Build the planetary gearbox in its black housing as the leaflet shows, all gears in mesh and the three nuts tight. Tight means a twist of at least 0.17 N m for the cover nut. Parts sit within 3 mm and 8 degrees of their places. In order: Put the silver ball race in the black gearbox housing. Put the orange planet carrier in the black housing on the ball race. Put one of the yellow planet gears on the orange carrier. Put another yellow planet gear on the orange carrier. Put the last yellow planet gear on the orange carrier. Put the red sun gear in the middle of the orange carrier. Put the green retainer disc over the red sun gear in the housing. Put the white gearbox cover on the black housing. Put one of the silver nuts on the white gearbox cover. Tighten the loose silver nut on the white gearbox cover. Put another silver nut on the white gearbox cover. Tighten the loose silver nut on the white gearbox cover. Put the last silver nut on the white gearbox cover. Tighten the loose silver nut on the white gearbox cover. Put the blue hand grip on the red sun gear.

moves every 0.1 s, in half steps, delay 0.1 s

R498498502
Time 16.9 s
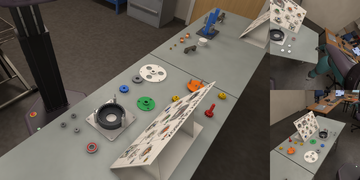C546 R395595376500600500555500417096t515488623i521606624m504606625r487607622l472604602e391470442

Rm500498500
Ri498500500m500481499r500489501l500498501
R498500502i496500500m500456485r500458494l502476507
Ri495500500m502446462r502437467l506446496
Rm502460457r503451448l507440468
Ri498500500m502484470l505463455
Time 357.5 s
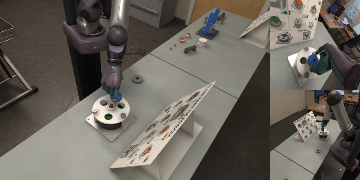C546 R492651386500600501489501401027t515519624i515576625m507545563r490542556l478542551e497529468

R486524488
R495518497
hold
hold
hold
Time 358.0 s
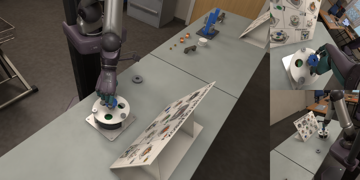C546 R488654382500600500491500400027t515519624i515576625m507545563r490542556l478542551e490529458

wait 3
R498500502
hold
hold
R495502505
R491504507
hold
R495502505
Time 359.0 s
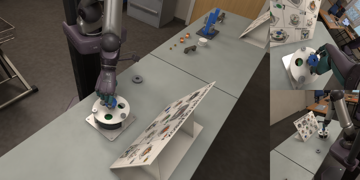C546 R487655383500600500491500400027t515519624i515576625m507545563r490542556l478542551e489529457

hold
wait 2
R498500500
R498500498502502498500
R498502498
R498504500
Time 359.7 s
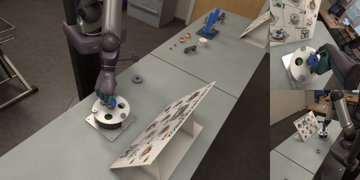C546 R487655383501600501491501400027t515519624i515576625m507545563r490542556l478542551e489529457

R496506503
R496508503
R496508503
R498510500
R498512500
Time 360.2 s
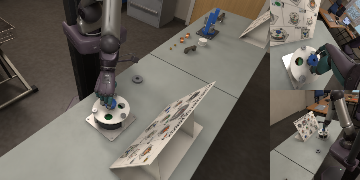C546 R487657383501600501490501400027t515519624i515576625m507545563r490542556l478542551e488529455

R498514500e493504481
R496512501
hold
hold
hold
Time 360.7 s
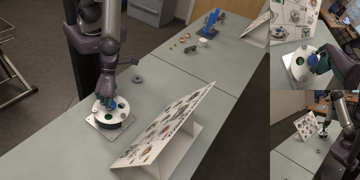C546 R487659383501600501490501400027t515519624i515576625m507545563r490542556l478542551e487530452

hold
Rt500510498i501489498
Rt500502500i500498500
Rt500498500i500502500
Rt500496500i500504500
Rt500496500i500504500
hold
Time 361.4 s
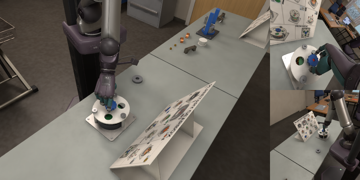C546 R487659383501600501490501400032t516515624i516579625m507545563r490542556l478542551e487530452

Rt500498500m500499505r500500503l500499502
Rm500498507r500499504l500498505
Rt499499500m500499508r500498507
Rm500500506r500499505
Rm500501504r500500504l500500502
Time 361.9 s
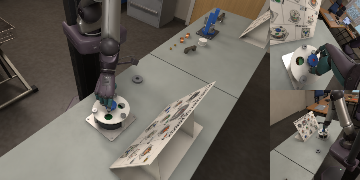C546 R487659383501600501490501400034t515513624i515581625m507543571r490540562l478540556e487530452

Rr500500502
Rr500500502l501500502
Rm500500501
R498498502
R498484502l500500501
R498464500
R498438500
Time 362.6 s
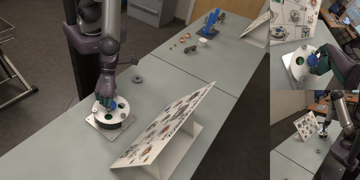C546 R487659383501600501490501400035t515513624i515581625m506544574r490540566l479539559e487530452

R498418500
R501404504
R501396506
R501400506
R497408505
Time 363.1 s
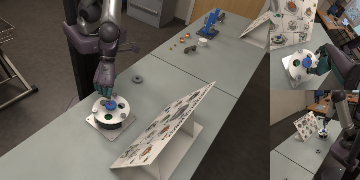C546 R487643383501600501490501400035t515513624i515581625m506544574r490540566l478539559e491526470

R494420503
R494434503
R494454503
hold
hold
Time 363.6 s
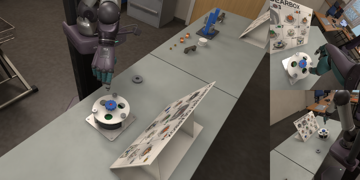C546 R487627384501600501490501400035t515513624i515581625m506544574r490540566l478539559e492525484

hold
hold
hold
hold
hold
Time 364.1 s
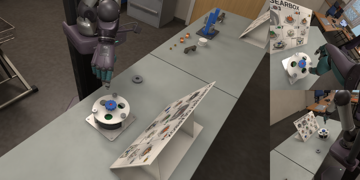C546 R487626384501600501490501400035t515513624i515581625m506544574r490540566l478539559e491525485

hold
hold
hold
hold
hold
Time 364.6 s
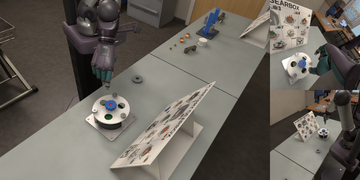C546 R487626384501600501490501400035t515513624i515581625m506544574r490540566l478539559e492525485

done
